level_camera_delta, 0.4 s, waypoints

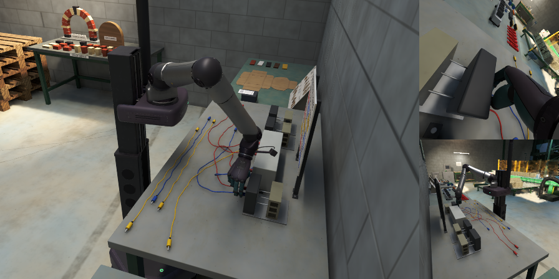R 164 801 957, 0 100 0, -44 -1 -90, 13, tips 11 32 125, 24 61 127, 7 60 126, -10 43 56, -22 42 51. Base. Camera 855, 3 51 86, 100 -5 0

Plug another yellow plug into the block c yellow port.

R440460480500510500512t503495500i499507499m500508500r500498505l500498505 B500500500
